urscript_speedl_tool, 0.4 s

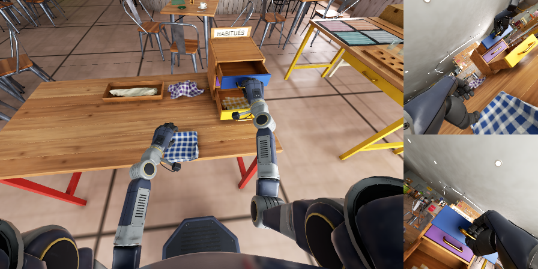R 198 450 592, -8 53 84, -5 -85 53, 0, tips 15 42 122, 21 53 123, 4 52 124, -13 56 122, -27 57 109. L -129 572 400, 16 78 61, -19 63 -75, 36, tips 15 -22 124, 21 -72 125, 4 -72 125, -13 -73 122, -28 -75 109. Base. Head -6 54. Camera 662, 0 82 58, 100 0 0

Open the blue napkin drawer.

speedl(in_tool([0.001, -0.052, -0.082, 0.00, 0.00, 0.00]), a=5) # right
rq_move(255) # right
set_thumb([0.000, 0.000, 0.000]) # right
set_index([0.000, 0.000, 0.000]) # right
set_middle([0.000, 0.000, 0.000]) # right
set_ring([0.000, 0.000, 0.000]) # right
set_little([0.000, 0.000, 0.000]) # right
speedl(in_tool([0.000, 0.000, 0.000, 0.00, 0.00, 0.00]), a=5) # left
rq_move(160) # left
set_thumb([0.000, 0.000, 0.000]) # left
set_index([0.000, 0.000, 0.000]) # left
set_middle([0.000, 0.000, 0.000]) # left
set_ring([0.000, 0.000, 0.000]) # left
set_little([0.000, 0.000, 0.000]) # left
set_base([0.000, 0.000, 0.000])
set_head([0.00, 0.00])
